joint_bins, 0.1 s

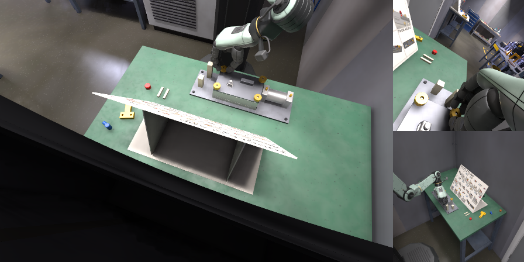R joints -24 14 74 -32 -110 121, 507 68 899, 0 -2 -100, -21 -98 2, 13, tips 19 40 148, 31 72 149, 7 72 149, -14 52 67. Torso joints 844. Base. Camera 978 136 1405, -37 -14 -92, -33 94 -1

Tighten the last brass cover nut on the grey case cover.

130 132 122 132 124 139 1 128 128 128 128 128 128 128 128 128 128 128 128 128 128 128 128
